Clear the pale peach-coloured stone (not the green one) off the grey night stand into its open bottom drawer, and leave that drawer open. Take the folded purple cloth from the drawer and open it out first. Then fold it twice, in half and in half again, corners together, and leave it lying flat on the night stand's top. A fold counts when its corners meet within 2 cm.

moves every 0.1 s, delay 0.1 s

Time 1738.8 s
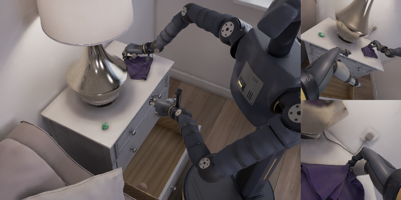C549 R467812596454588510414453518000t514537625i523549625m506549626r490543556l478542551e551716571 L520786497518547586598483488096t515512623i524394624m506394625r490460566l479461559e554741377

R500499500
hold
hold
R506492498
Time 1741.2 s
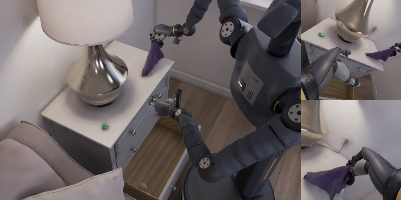C549 R509773592456588518419453534000t514537625i523549625m506549626r490543556l478542551e580670580 L520786497518547586598483488096t515512623i524394624m506394625r490460566l479461559e554741377

R526490500500504500500
R527490500500504500500
R527490500500504500500
R527491501499504500500
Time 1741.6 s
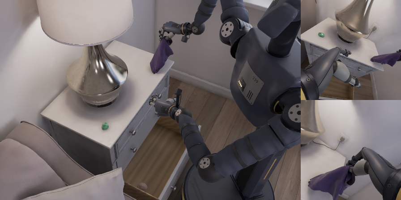C549 R521769592458588521421452539000t514537625i523549625m506549626r490543556l478542551e585664578 L520786497518547586598483488096t515512623i524394624m506394625r490460566l479461559e554741377

R527493501499504499500
R527495502500503500500
R526498504500502500500
R526501505e507498499
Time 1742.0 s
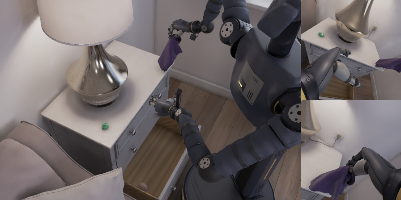C549 R533766592459588523424453544000t514537625i523549625m506549626r490543556l478542551e588659576 L520786497518547586598483488096t515512623i524394624m506394625r490460566l479461559e554741377

R526503506500501500500
R526504507
R525505507
R524506507
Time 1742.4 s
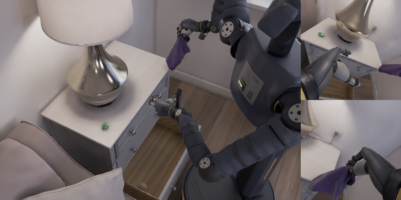C549 R544767595459588524424453545000t514537625i523549625m506549626r490543556l478542551e590659576 L520786497518547586598483488096t515512623i524394624m506394625r490460566l479461559e554741377

R524507507
R522510506
R518513506
R511518504e487521507
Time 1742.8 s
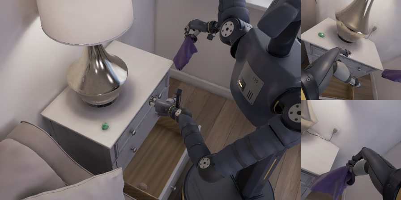C549 R555770598459588524424453545000t514537625i523549625m506549626r490543556l478542551e589662577 L520786497518547586598483488096t515512623i524394624m506394625r490460566l479461559e554741377

R504521502e478524507
R500522501e475527506
R498522501e476528505
R498522500e475528503
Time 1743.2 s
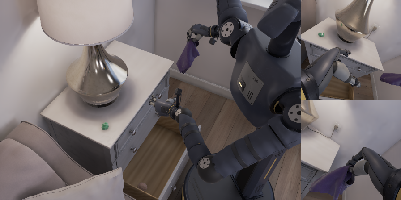C549 R558779599459588524424453545000t514537625i523549625m506549626r490543556l478542551e581673580 L520786497518547586598483488096t515512623i524394624m506394625r490460566l479461559e554741377

R498522500e476528501
R497522500e481527500
R497521500e484525499
R497521500e486525497
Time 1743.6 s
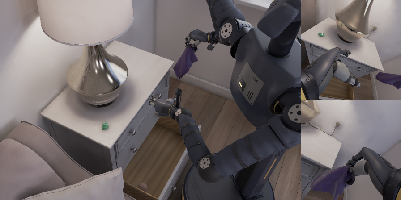C549 R557789599459588523424453545000t514537625i523549625m506549626r490543556l478542551e571685581 L520786497518547586598483488096t515512623i524394624m506394625r490460566l479461559e554741377

R496520499
R493518499
R489515498
R487511498
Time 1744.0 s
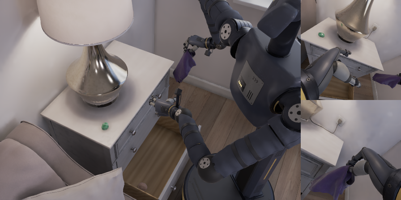C549 R554798599459588524424453545000t514537625i523549625m506549626r490543556l478542551e566695580 L520786497518547586598483488096t515512623i524394624m506394625r490460566l479461559e554741377

R487508498
R487507497
R486506497
R486505497
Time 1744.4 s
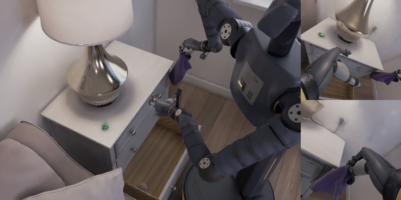C549 R548802598459588524424453545000t514537625i523549625m506549626r490543556l478542551e565698580 L520786497518547586598483488096t515512623i524394624m506394625r490460566l479461559e554741377

R486505497
R486506498
R486505498
R486505497
